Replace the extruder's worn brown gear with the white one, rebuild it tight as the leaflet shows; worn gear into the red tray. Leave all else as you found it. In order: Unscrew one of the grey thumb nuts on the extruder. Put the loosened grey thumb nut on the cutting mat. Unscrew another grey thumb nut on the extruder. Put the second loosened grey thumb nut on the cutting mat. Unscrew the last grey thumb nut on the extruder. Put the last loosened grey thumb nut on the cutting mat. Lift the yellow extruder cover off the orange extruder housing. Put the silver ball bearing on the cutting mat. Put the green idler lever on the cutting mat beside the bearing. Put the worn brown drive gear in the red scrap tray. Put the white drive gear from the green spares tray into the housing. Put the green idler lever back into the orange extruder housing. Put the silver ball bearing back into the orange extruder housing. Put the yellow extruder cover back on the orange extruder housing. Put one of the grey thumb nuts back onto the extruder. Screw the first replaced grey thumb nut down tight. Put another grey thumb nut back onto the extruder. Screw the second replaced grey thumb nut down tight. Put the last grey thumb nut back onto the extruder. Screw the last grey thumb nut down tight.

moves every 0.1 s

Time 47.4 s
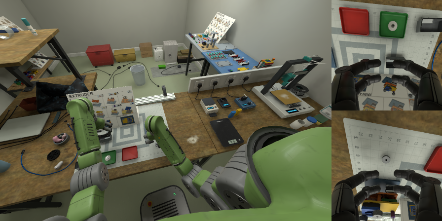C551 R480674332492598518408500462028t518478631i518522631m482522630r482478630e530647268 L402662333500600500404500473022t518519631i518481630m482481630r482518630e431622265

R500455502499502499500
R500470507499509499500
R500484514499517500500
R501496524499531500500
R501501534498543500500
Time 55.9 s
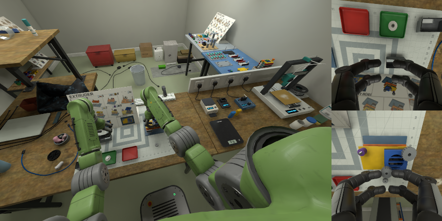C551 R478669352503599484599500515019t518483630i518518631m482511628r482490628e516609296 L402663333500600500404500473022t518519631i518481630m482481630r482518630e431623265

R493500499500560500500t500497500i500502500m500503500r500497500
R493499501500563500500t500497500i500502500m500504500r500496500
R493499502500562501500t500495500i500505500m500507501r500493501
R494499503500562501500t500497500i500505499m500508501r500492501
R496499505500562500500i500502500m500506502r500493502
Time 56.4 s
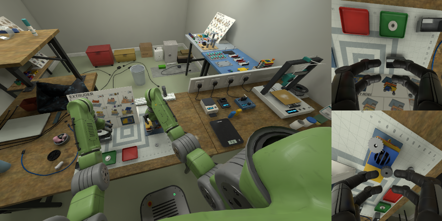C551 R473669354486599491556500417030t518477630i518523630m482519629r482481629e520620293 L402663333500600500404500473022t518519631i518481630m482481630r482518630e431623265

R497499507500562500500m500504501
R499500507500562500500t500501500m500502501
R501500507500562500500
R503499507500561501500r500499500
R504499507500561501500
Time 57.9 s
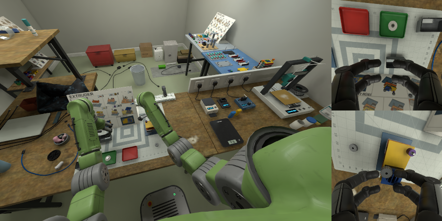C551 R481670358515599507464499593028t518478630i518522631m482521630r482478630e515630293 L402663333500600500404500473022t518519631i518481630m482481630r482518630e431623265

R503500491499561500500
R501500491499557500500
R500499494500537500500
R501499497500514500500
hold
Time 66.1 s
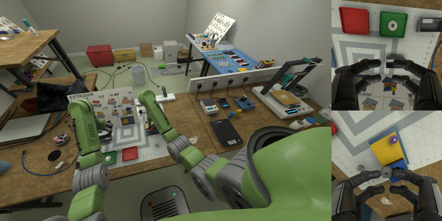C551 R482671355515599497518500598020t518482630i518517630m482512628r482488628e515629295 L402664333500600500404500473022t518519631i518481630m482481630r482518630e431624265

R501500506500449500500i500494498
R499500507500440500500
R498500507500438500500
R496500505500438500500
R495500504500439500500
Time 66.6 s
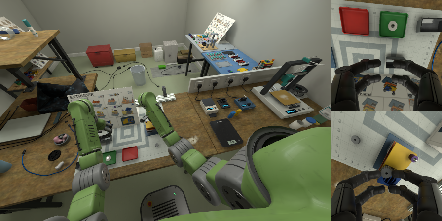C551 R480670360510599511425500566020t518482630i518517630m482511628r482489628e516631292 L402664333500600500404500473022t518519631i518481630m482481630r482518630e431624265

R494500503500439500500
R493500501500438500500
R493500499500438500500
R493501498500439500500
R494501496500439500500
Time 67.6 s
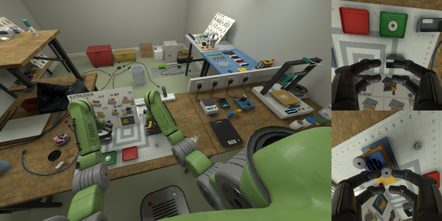C551 R473670357487599501494500400019t518482630i518517630m482511628r482489628e520627292 L402664333500600500404500473022t518519631i518481630m482481630r482518630e431624265

R503501491500438500500
R505501492500439500500
R506501493500439500500
R508501494500438500500
R509501495500438500500
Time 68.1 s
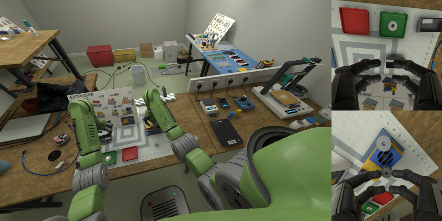C551 R475670353494599489587500451019t518482630i518517630m482511628r482489628e518619294 L402664333500600500404500473022t518519631i518481630m482481630r482518630e431624265

R509501497500438500500
R509500499500438500500
R509500500500442499500
R506500500500463499500t500504499i500493497m500499500r500502500
hold
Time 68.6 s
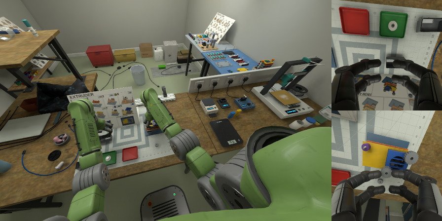C551 R479670352506599489589500546019t518483630i518517631m482511628r482489628e517612294 L402664333500600500404500473022t518519631i518481630m482481630r482518630e431624265

R501501499500498500500
hold
Rt500504498i500491496m500498499r500501499
R501501499499502500500t500503499i500493497
R500501498499507500500t500501500i500498499m500499500
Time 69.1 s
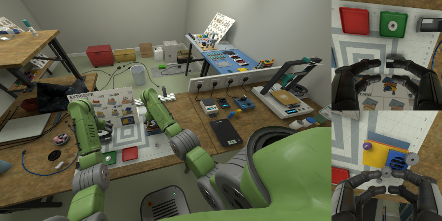C551 R479670353506599489588500547019t518483630i518517631m482509627r482491628e517612294 L402664333500600500404500473022t518519631i518481630m482481630r482518630e431624265

R499501498500516500500t500499500i500501500m500502501r500499501
R496500498500535500500m500503501r500498501
R494500498500552500500t500497500i500502500m500504500r500497500
R493499499500561500500t500497500i500503500m500504500r500496500
R493499500499562500500t500495500i500506500m500507500r500492500
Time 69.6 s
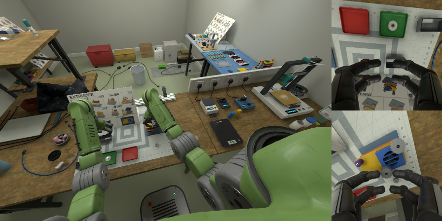C551 R476670352496599488595500470025t518480630i518520630m482514628r482488628e518617294 L402664333500600500404500473022t518519631i518481630m482481630r482518630e431624265

R493498503500562500500t500498501i500504500m500508502r500491502
R494499504500562500500i500501500r500492502
R495499505500561500500m500504502
R497500507500562500500
R499499508500562500500m500502501
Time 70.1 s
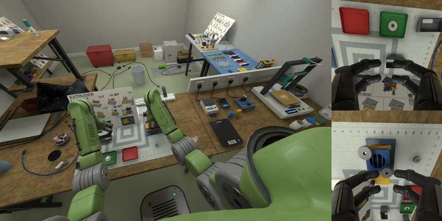C551 R473670356488599498514500401028t518478631i518522630m482521630r482479630e519626293 L402664333500600500404500473022t518519631i518481630m482481630r482518630e431624265

R501499507500562501500
R503499507500561500500m500501500r500499501
R505500506500561500500
R506499506500562500500
R507499505500562500500
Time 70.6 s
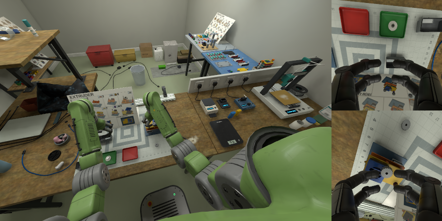C551 R475670360493599510417500444028t518478631i518522630m482522631r482478631e519631291 L402664333500600500404500473022t518519631i518481630m482481630r482518630e431624265

R508499503500562500500
R509500500500562500500
R509499499500561500500
R510500497500561500500
R509499496500561500500
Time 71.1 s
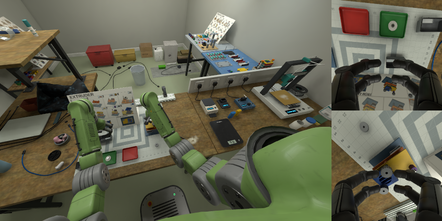C551 R479670360506599511413500550028t518478631i518522630m482522631r482478631e517632292 L402664333500600500404500473022t518519631i518481630m482481630r482518630e431624265

R508500494500562499500
R506499492500562499500
R504500491500562500500e497494507
R502500491500561500500e498494507
R502500491500557500500e499495506
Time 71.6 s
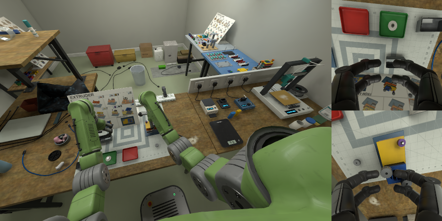C551 R482671356513599499507500600028t518478631i518522630m482522631r482478631e515631294 L402664333500600500404500473022t518519631i518481630m482481630r482518630e431624265

R501500494500536500500e499498505
R501499497500514500500e500497502 Le499501502
hold
hold
Rt500503500i500497500m500497500r500503500
R501498499500499500500t500505500i500495500m500495500r500505500
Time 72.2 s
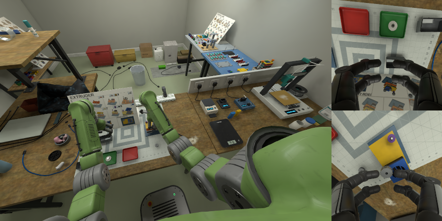C551 R482672355513599496529500596027t518479631i518522630m482522631r482478631e515630295 L402665333500600500404500473022t518519631i518481630m482481630r482518630e431625265

Rr500505500
R501499499500499500500t500503500i500495500m500495500r500505500
Rt500499499i500499499m500499499r500502499
R501499500500498500500t500501498i500495497m500496497r500504497
R501500500500493500500t500502498m500496497r500504497
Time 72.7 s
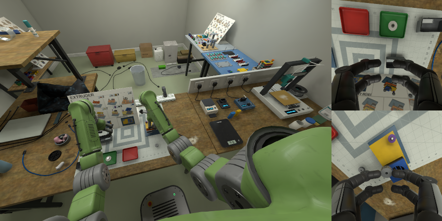C551 R482672355513599496527500596020t518482630i518517630m482516629r482485630e515630295 L402665333500600500404500473022t518519631i518481630m482481630r482518630e431625265

R501499501500486501500t500502499i500496499m500497499
R501499503500467501500t500503499i500496499m500497500r500503499
R500499506500449500500i500495499r500502500
R498500506500440500500t500504499m500498500
R497500506500439500500
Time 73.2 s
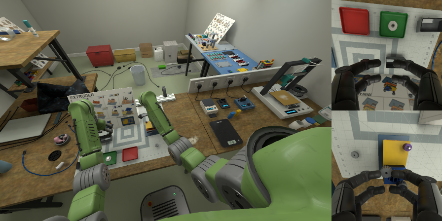C551 R481671358512599504461500592018t518482630i518517630m482512628r482489628e516631293 L402665333500600500404500473022t518519631i518481630m482481630r482518630e431625265

R495500505500439501500r500501500
R494500504500439500500i500494498
R493500502500438500500
R493500501500438500500
R493500499500438500500
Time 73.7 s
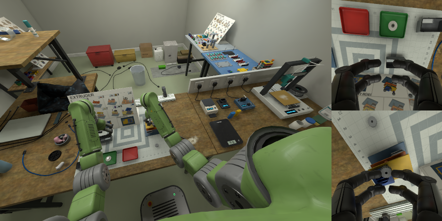C551 R477671361501599512400500505018t518483630i518517630m482511628r482490628e518631291 L402665333500600500404500473022t518519631i518481630m482481630r482518630e431625265

R493500497500439500500
R494501495500438500500
R494501494500438500500
R496500492500438500500
R497500492500439500500
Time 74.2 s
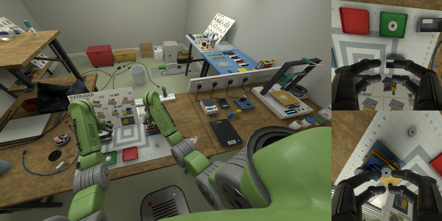C551 R473671359490599506452500412018t518483630i518517630m482511628r482490628e519629292 L402665333500600500404500473022t518519631i518481630m482481630r482518630e431625265

R499501491500439500500
R501500491500438500500
R503501491500438500500
R505501492500438500500
R506500493500438500500
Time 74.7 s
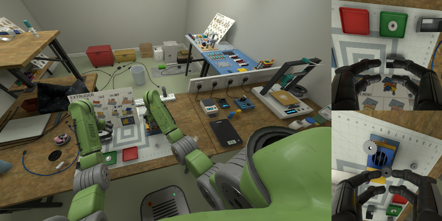C551 R473671354491599494558500418018t518483630i518517630m482511628r482490628e519623293 L402665333500600500404500473022t518519631i518481630m482481630r482518630e431625265

R508500494500438500500
R509501496500438500500
R509501498500439500500
R509500500500439499500
R509500501500442499500
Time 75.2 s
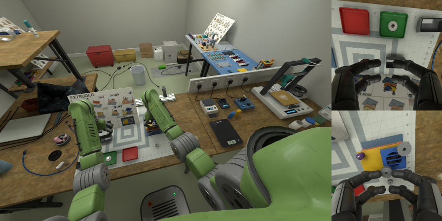C551 R478671352502599489599500516018t518483630i518517630m482511628r482490628e518616294 L402665333500600500404500473022t518519631i518481630m482481630r482518630e430625265

R506500501500463500500
R502501500500486500500
hold
hold
R500500499500507500500t500502499i500497499
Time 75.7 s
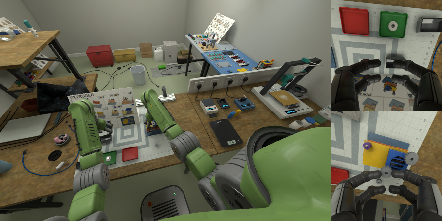C551 R479671353505599491588500548018t518483630i518517630m482511628r482490628e517614293 L402665333500600500404500473022t518519631i518481630m482481630r482518630e430625265

R498500498499516500500t500501500i500499500
R496500498499535500500t500499500i500501500m500501500r500499500
R493500498499552500500t500498500i500502500m500502500r500498500
R492500499499561500500t500497500i500503500m500503500r500497500
R492499501499562500500t500496500i500503500m500504500r500496500
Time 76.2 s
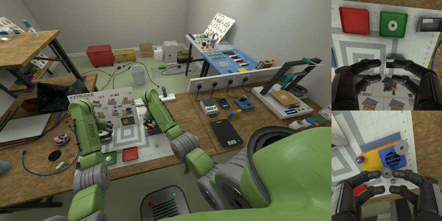C551 R476671352498599489598500481022t518481630i518519630m482513628r482488628e518618293 L402665333500600500404500473022t518519631i518481630m482481630r482518630e431625265

R493498502499562500500t500495500i500506500m500509501r500491501
R494498504499562501500i500505500m500508502r500491502
R496499506499562501500t500498500i500502500m500507502
R498499507500562501500r500496501
R499499508500561501500r500498501
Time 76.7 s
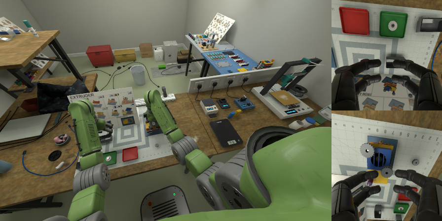C551 R473671355487599497525500403032t518476630i518524630m482522630r482479630e519626292 L402665333500600500404500473022t518519631i518481630m482481630r482518630e431625265

R500500507500561501500
R503499508500562501500
R505499507501562501500
R506499506501562501500
R507499504501562501500t500501500
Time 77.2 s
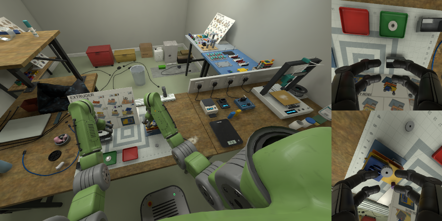C551 R474671360490599511424500435031t518476630i518523630m482523630r482478630e520632290 L402665333500600500404500473022t518519631i518481630m482481630r482518630e431625265

R509499503501562500500
R509499501501561500500
R509500499501561500500
R509501497501561500500
R509501495501562500500
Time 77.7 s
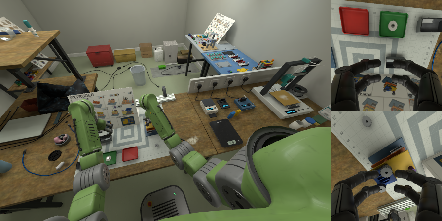C551 R479671361507599515408500540031t518477630i518523630m482523630r482478630e517633290 L402665333500600500404500473022t518519631i518481630m482481630r482518630e431625265

R508501493501562499500
R507501492500562499500
R505501491500561499500
R503501491500561499500
R501501491500557499500
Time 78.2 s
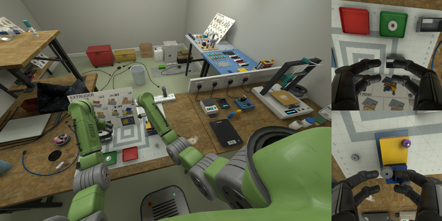C551 R482672356519598500496500600031t518477630i518523630m482523630r482478630e514630295 L402665333500600500404500473022t518519631i518481630m482481630r482518630e431625265

R501501494500536500500
R501499497500514500500
hold
hold
Rt500502500i500498500m500498500r500503500
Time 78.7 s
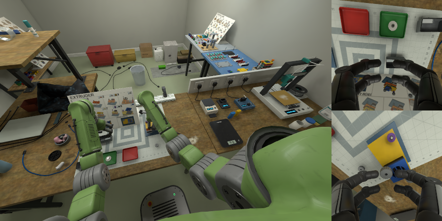C551 R482672355518598494529500596030t518477630i518523630m482523630r482478630e513628296 L402665333500600500404500473022t518519631i518481630m482481630r482518630e431625265

R501500499500499500500t500505500i500495500m500495500r500505500
hold
R501499499501499500500i500495500m500495500r500505500
R501498499501498500500t500497500i500495500m500495500r500505500
R501499499500498500500t500498500i500500501m500499500r500501500
